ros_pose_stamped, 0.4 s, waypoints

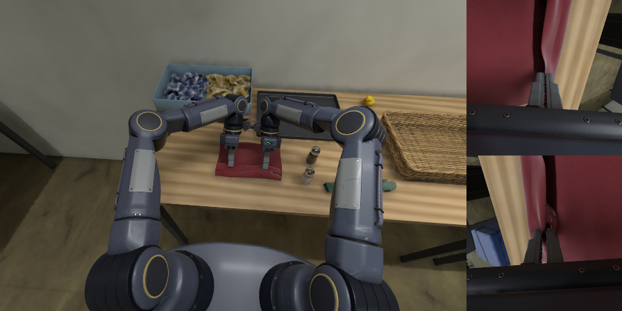R 482 -79 34, -57 1 -82, 82 0 -57, 6. L 481 53 34, -57 1 -82, -82 0 57, 2. Base. Head 5 55. Camera 46 6 712, 57 5 -82, 9 -100 0
right_pose: {position: {x: 0.4817, y: -0.0794, z: 0.0342}, orientation: {x: -0.675, y: -0.673, z: 0.208, w: 0.218}}
right_gripper: {position: 0.0062}
left_pose: {position: {x: 0.4815, y: 0.0529, z: 0.0335}, orientation: {x: 0.675, y: -0.674, z: -0.217, w: 0.207}}
left_gripper: {position: 0.0017}
base: {forward: 0.0000, left: 0.0000, turn_left: 0.000}
head: {pan: 0.086, tilt: 0.960}

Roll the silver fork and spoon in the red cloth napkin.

right_pose: {position: {x: 0.4834, y: -0.0794, z: 0.0348}, orientation: {x: -0.677, y: -0.676, z: 0.200, w: 0.211}}
right_gripper: {position: 0.0182}
left_pose: {position: {x: 0.4840, y: 0.0518, z: 0.0340}, orientation: {x: 0.674, y: -0.679, z: -0.212, w: 0.199}}
left_gripper: {position: 0.0177}
base: {forward: 0.0000, left: 0.0001, turn_left: 0.000}
head: {pan: 0.087, tilt: 0.960}
